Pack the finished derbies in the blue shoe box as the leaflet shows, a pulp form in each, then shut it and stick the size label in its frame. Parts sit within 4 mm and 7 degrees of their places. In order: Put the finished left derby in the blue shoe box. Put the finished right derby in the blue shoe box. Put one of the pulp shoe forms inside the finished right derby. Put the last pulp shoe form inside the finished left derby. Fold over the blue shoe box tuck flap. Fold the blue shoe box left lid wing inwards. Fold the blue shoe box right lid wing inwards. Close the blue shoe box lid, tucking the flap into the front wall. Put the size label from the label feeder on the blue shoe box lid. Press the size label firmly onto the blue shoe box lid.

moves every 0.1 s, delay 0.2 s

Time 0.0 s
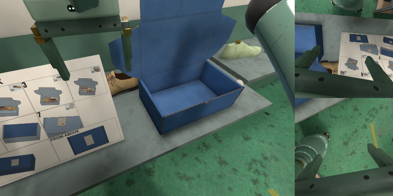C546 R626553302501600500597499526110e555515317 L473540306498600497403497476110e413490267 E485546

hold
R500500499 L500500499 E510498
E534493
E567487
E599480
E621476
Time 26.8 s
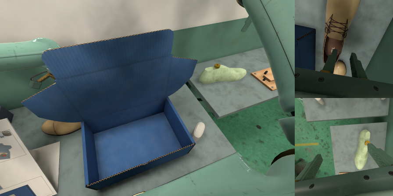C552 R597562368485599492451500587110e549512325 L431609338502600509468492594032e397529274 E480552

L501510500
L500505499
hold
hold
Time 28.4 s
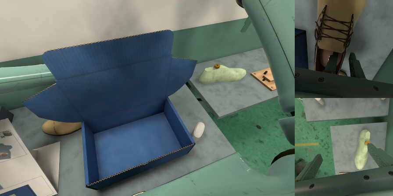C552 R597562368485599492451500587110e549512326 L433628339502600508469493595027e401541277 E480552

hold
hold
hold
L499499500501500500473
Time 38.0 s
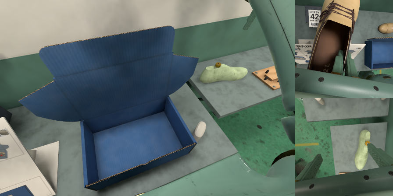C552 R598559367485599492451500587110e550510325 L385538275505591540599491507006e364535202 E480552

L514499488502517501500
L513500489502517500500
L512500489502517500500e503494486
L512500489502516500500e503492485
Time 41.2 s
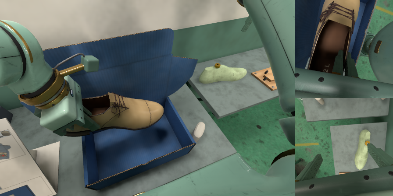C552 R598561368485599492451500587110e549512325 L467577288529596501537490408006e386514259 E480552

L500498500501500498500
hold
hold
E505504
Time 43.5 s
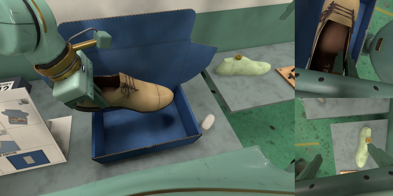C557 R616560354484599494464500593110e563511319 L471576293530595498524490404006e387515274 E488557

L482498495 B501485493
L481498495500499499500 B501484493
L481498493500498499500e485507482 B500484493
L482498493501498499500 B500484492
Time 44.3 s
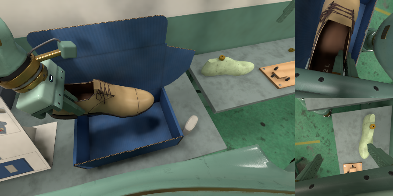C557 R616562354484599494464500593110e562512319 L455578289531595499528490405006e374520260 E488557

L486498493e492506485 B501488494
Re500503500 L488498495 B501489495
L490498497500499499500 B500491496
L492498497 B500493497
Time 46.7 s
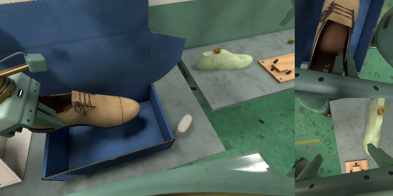C557 R617562349484598493464501593110e562513318 L446578280531595499531489406006e371507244 E488557

R500512499e497513504 L500510500e503506498
R500505499501500500500e498507502 Le503503496
hold
hold
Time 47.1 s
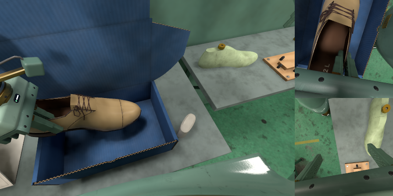C557 R618561346484598493464501593110e561511317 L447577278531595499531489406006e372503242 E488557

hold
hold
L503500503501500500500e502501508
L506501506501500502500e507499516
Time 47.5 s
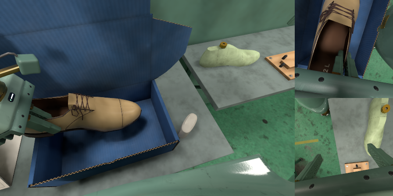C557 R618559345484599494464500593110e561510317 L447575277530595499531489405006e373501240 E488557

L509502509500501503500e512498523
L511503511499501504500e514501527
L511503513499500504500e515502528
L510506510500500504500e513506526
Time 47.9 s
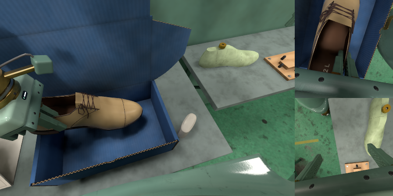C557 R618561346484599494464500593110e561511317 L449578280526596498531489405006e376501248 E488557

L508510507e507513520
L505513505
L502516503
L500517502
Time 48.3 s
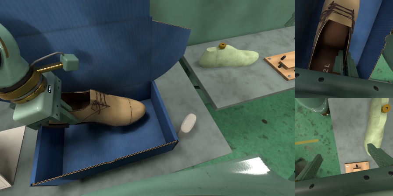C557 R618561346484599494464500593110e561511317 L453581285519598496532490406006e381503259 E488557

L500515502500500499500
L501512501
L501509501
L501506500
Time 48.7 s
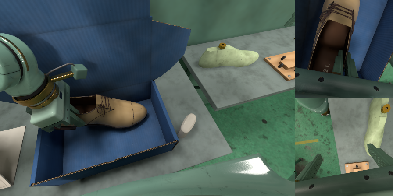C557 R618561346484599494464500593110e561511317 L453588286520598496531490406006e382507263 E488557

L500503499
Le502503502
hold
hold
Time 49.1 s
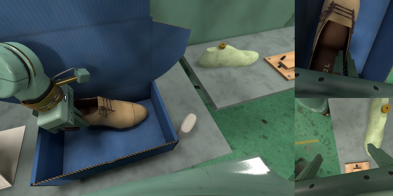C557 R618561346484599494464500593110e561511317 L454592286521598496531490406006e382509264 E488557

L499502500
L499506500500501501500
L499510500
L499512499
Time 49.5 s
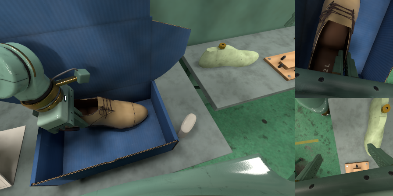C557 R618561346484599494464500593110e561511317 L454592286521598496531490406006e381510264 E488557

L499514499e503509508
Re501502500 L499514499
L499513499500501501500e504509508
L499514499
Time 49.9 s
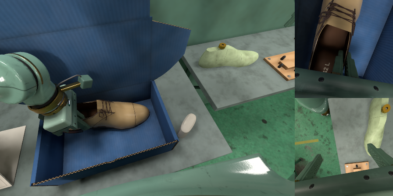C557 R618562346484599494464500593110e561512317 L453599287521598496531490405006e382514266 E488557

L498513500499500501500
L498508501500500502500
L499507499
L500505500
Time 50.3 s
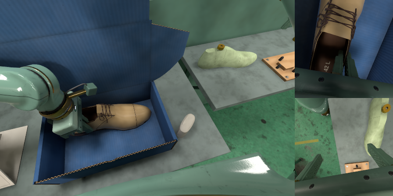C557 R618563347484599494464500593110e561515318 L453606287521598495530489405006e382519268 E488557

hold
hold
hold
hold
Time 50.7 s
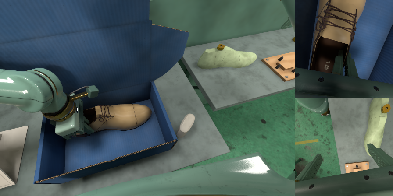C557 R618564347484599494464500593110e560515319 L452609287520598495530489405006e382521270 E488557

L499501501
L498502501
L497502501
L497502502
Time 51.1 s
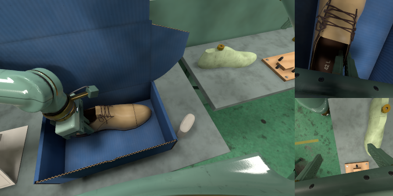C557 R618563347484599494464500593110e560515319 L452609287520598495529489405006e382521270 E488557

hold
L498501501
hold
hold
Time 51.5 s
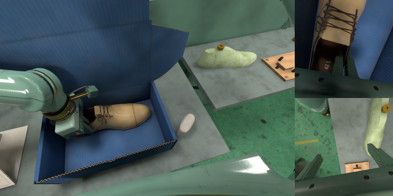C557 R618564347484599494464500593110e560515319 L452609288520598494529489405006e382521270 E488557

L498502500500499502516
hold
L499501500
hold
L500495499
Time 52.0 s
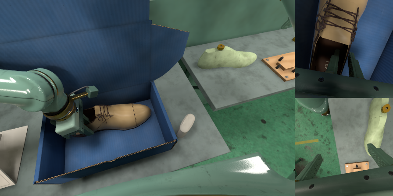C557 R618564347484599494464500593110e561515318 L451610288519598494530489405022e382521270 E488557

L499489499
L498482499
L498475499
L498471498
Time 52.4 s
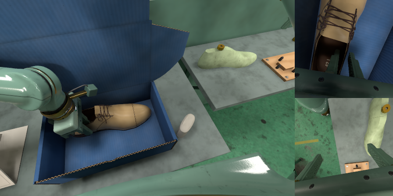C557 R618563347484599494464500593110e560515319 L451607288518598495531489405022e382519269 E488557

L497470497
L497470495501501501503e496484486
L496471492502502503500
L496472490502502504500
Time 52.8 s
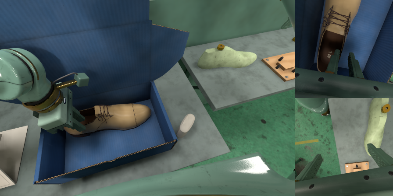C557 R618564347484599494464500593110e560515319 L450595287518598495530490405022e381512264 E488557

L496472490502502504500
L496473491502501503504
L496476491502501503500e498489486
L497481493502501503500
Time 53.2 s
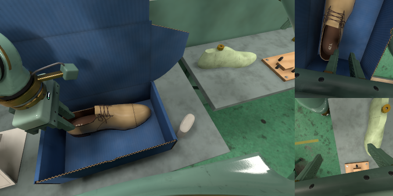C557 R618564347484599494464500593110e560515319 L448584284514599498528494404025e380504258 E488557

L498487494501501502500
L499492496
L500496498500500501500
L500499499500500501504
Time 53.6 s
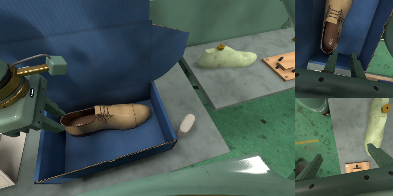C557 R618564347484599494464500593110e560515319 L447576280510599501527498404029e379499253 E488557

hold
L500500500500500500497
hold
hold
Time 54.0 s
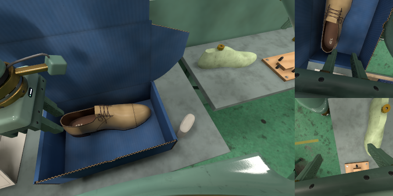C557 R618564347484599494464500593110e560515319 L447575280509600501527498404033e380498253 E488557

L494492498500498499500
L486484495500496498500
L478476493500494497500e480509464
L473472491499493497500
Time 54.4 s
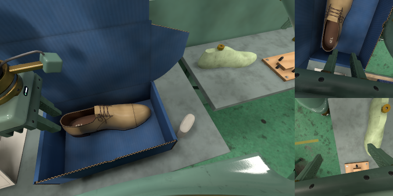C557 R618564347484599494464500593110e560515318 L445573280510599501529498404030e379498251 E488557

L471470491499492497500
L472472491499491497500
L475478490500489498500
L476483489500486501500
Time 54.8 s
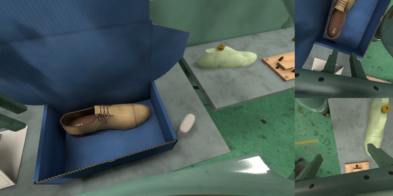C557 R618563347484599494464500593110e561515319 L434561276515599502539496408030e370503234 E488557

L478488490499483502500
L479491491499482503500
L480492490499482503500
L480493489499482503500
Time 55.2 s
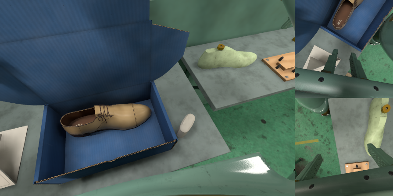C557 R618563347484599494464500593110e561515319 L425555273515599505558496418030e366509221 E488557

L479493489499482503500
L479493490499482503500
L482494491499484503500e501503484
L484495492499485502500e504492479
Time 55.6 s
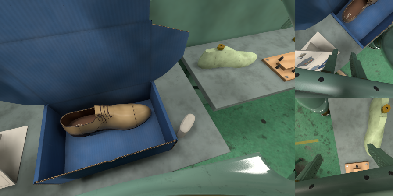C557 R618563347484599494464500593110e561515319 L417552269510599508577497436030e365515214 E488557

L484494491500485502500e507486475
L481493490500484503500e510484472
L480493489500483503500e511486472
L480494490500482502500
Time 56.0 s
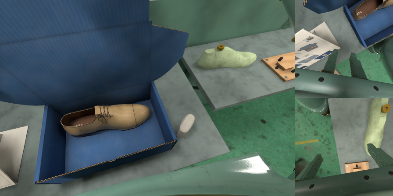C557 R618564347484599494464500593110e560515319 L410550266506599509589499455030e365515206 E488557

L482495490500482501500
L484498489500482500500
L485499490501482499500
L485501490502482499500
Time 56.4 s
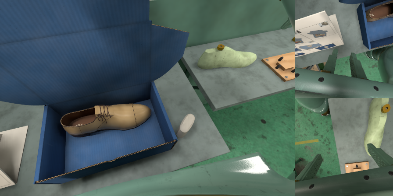C557 R618564347484599494464500593110e561515319 L402548262502599511598500479030e369512195 E488557

L485501491502483499500
L486501491502483499500
L486501491502482499500
L486501490502482499500
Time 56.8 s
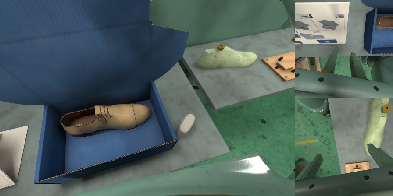C557 R618564347484599494464500593110e561515319 L395548258501599514600498505030e373511186 E488557

L486501490502482498500
L486501491502482498500
L485501491501483499500
L485501491501483499500
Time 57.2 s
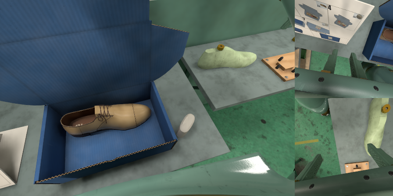C557 R618564347484599494464500593110e560515319 L389549255500599517595495531030e379510177 E488557

L486501492502483499500
L488501492502485499500
L490501493502487499500
L493501494501490499500
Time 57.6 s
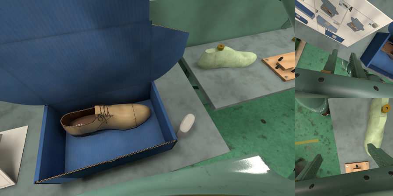C557 R618564347484599494464500593110e560515319 L383549252497598519584492554030e384509172 E488557

L495500496500494499500
L498499498500498500500
hold
L500500500
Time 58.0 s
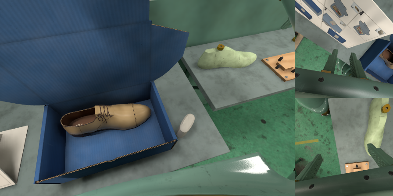C557 R618564347484599494464500593110e560515319 L380550250497598519577490564030e386508169 E488557

hold
R500498500 L500498500
R501491499e501491497 L500492499e504486498
R501482498e503482495 L500483498e506473497
R501475498e503476493 L501476498501500500500e505467497
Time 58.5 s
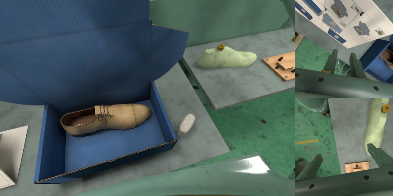C557 R618563347484599494464500593110e561515319 L380549250496598520577490563030e387508169 E488557

R500473499e504475493 L501473499e503467498
R500475500e503476493 L500475500e501469499
R500479500e503479494 L500478501e499472500
R500484501e502483496 L500483501e497476501
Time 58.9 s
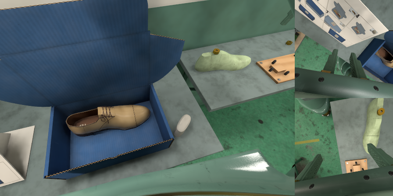C557 R617561350484599494464500593110e561514319 L379548253496598520577490563030e388505171 E488557

L500491500499500500500
L500498500
L500500501500500500500
hold
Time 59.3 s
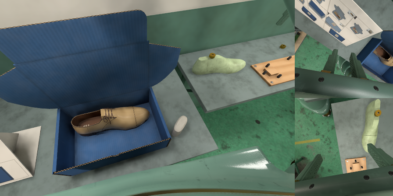C557 R617564353484599494464500593110e562515320 L379549255496598519577490563030e387502174 E488557

L500499499
hold
R500499500
R500498501
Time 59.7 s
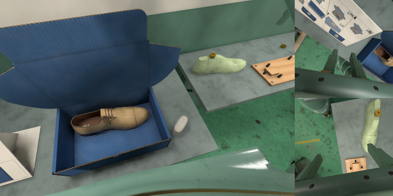C557 R617563353484599494464500593110e562514320 L379549255496598520577490563030e387502174 E488557

R501497501501500499500
R502496502501499498500
R503494503501499497500
R503492505502499496500e498504501
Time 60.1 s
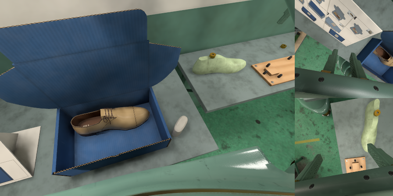C557 R617563353485599495464500593110e562514320 L379549255496598520577490563030e387502173 E488557

R503491506502499495500 Le500497500
R502489507502498495500e496505502
R502486508503497494500
R502488509503497494500e496509502
